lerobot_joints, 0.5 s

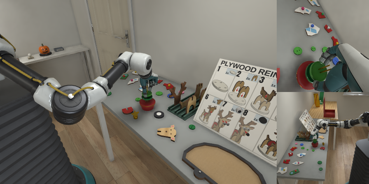R joints 12 54 94 62 -65 -13, 486 -482 879, 1 -1 -100, 96 27 0, 49, tips 15 13 124, 24 77 126, 6 76 125, -10 41 62, -21 39 57. Torso joints 336. Base. Camera -139 -858 1297, 72 49 -50, 53 -85 -8
{"j1.pos": 11.6, "j2.pos": 54.4, "j3.pos": 94.2, "j4.pos": 62.2, "j5.pos": -65.1, "j6.pos": -13.4, "grip.pos": 51, "thumb_x.pos": 14.9, "thumb_y.pos": 12.8, "thumb_z.pos": 124.5, "index_x.pos": 23.9, "index_y.pos": 76.8, "index_z.pos": 125.6, "middle_x.pos": 6.0, "middle_y.pos": 76.1, "middle_z.pos": 125.4, "ring_x.pos": -10.3, "ring_y.pos": 40.9, "ring_z.pos": 62.3, "little_x.pos": -21.1, "little_y.pos": 39.3, "little_z.pos": 56.8, "t1.pos": 336.4, "forward.pos": 0.0, "left.pos": 0.0, "turn_left.pos": 0.0}

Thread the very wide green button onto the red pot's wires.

{"j1.pos": 11.3, "j2.pos": 53.0, "j3.pos": 93.2, "j4.pos": 61.1, "j5.pos": -64.3, "j6.pos": -14.5, "grip.pos": 61, "thumb_x.pos": 15.1, "thumb_y.pos": 7.1, "thumb_z.pos": 124.5, "index_x.pos": 23.9, "index_y.pos": 83.1, "index_z.pos": 125.7, "middle_x.pos": 6.0, "middle_y.pos": 82.3, "middle_z.pos": 125.5, "ring_x.pos": -10.5, "ring_y.pos": 41.2, "ring_z.pos": 62.0, "little_x.pos": -21.5, "little_y.pos": 39.3, "little_z.pos": 57.5, "t1.pos": 336.4, "forward.pos": -0.1, "left.pos": 0.1, "turn_left.pos": 0.0}
